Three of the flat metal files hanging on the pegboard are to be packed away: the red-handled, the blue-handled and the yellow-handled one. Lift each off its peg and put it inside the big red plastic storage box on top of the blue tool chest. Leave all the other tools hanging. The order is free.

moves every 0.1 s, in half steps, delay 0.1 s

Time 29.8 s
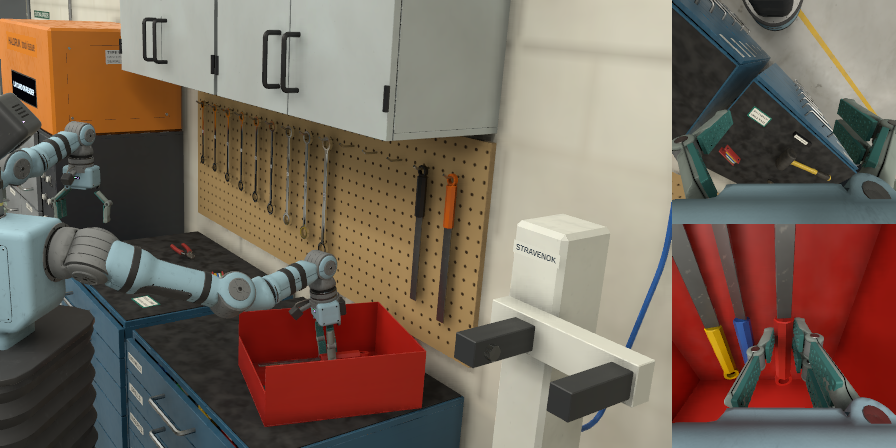C516 R506704671512599505471499596023e451650632 L339644744500600500402500520120e313597690

R498522502500500500514
R498508502500500500513
hold
hold
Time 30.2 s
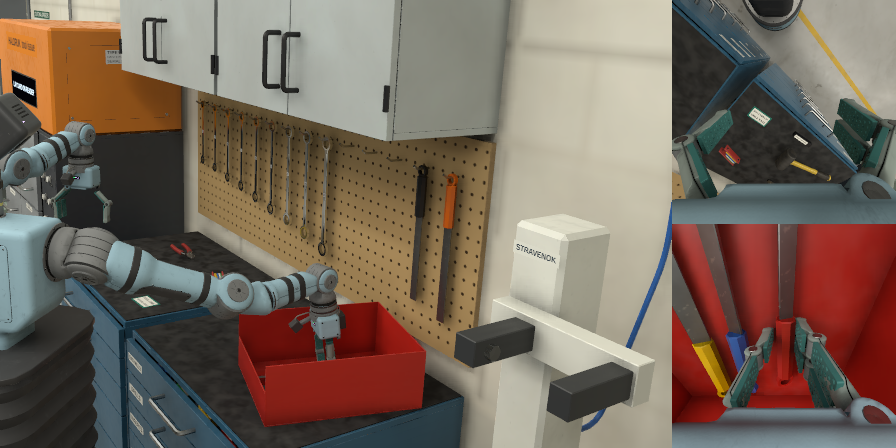C516 R506708671512599504471499596033e451650633 L339644744500600500402500520120e313597690

R500500500
hold
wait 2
R498480502
R495460506
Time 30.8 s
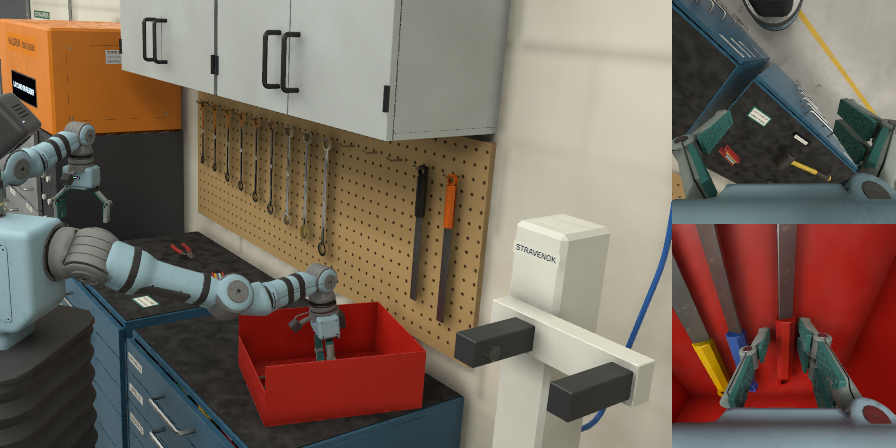C516 R506708671513599504471499596036e451651632 L339644744500600500402500520120e313598690

R499434506504500500500
R504414504508500501534
R506398503516500500500
R504394502520500500500
